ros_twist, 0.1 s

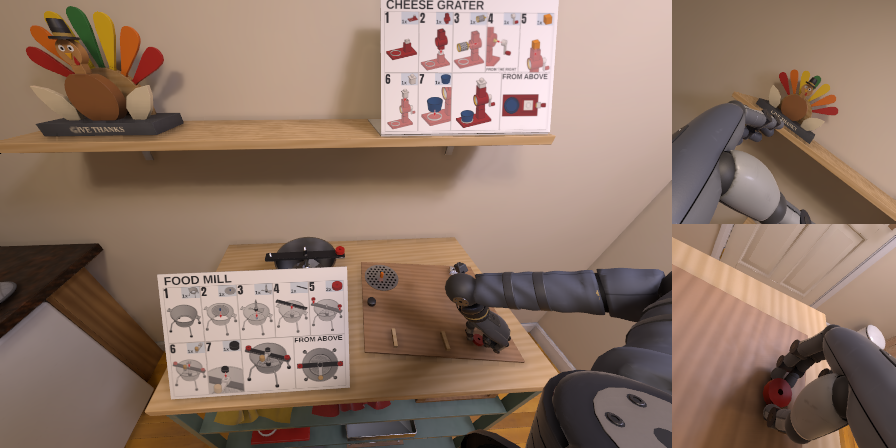R 271 -521 26, 0 0 -100, -62 -78 0, 24, tips 15 26 124, 24 65 126, 7 65 126, -10 40 66, -22 39 59. L 373 329 550, 59 -80 -10, -78 -53 -33, 96, tips 15 12 123, 21 -106 124, 4 -106 125, -13 -107 122, -28 -104 102. Base. Camera 131 -34 644, 75 -31 -58, -39 -92 0

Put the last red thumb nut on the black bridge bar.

right_twist: {linear: {x: 0.000, y: 0.000, z: 0.000}, angular: {x: 0.00, y: 0.00, z: 0.00}}
right_gripper: {position: 0.008}
right_thumb: {thumb_x: 0.001, thumb_y: 0.013, thumb_z: 0.001}
right_index: {index_x: -0.009, index_y: -0.016, index_z: -0.001}
right_middle: {middle_x: 0.009, middle_y: -0.010, middle_z: -0.008}
right_ring: {ring_x: 0.000, ring_y: 0.000, ring_z: 0.000}
right_little: {little_x: 0.000, little_y: 0.000, little_z: 0.000}
left_twist: {linear: {x: 0.000, y: 0.000, z: 0.000}, angular: {x: 0.00, y: 0.00, z: 0.00}}
left_gripper: {position: 0.096}
left_thumb: {thumb_x: 0.000, thumb_y: 0.000, thumb_z: 0.000}
left_index: {index_x: 0.000, index_y: 0.000, index_z: 0.000}
left_middle: {middle_x: 0.000, middle_y: 0.000, middle_z: 0.000}
left_ring: {ring_x: 0.000, ring_y: 0.000, ring_z: 0.000}
left_little: {little_x: 0.000, little_y: 0.000, little_z: 0.000}
cmd_vel: {linear: {x: 0.000, y: 0.000}, angular: {z: 0.00}}
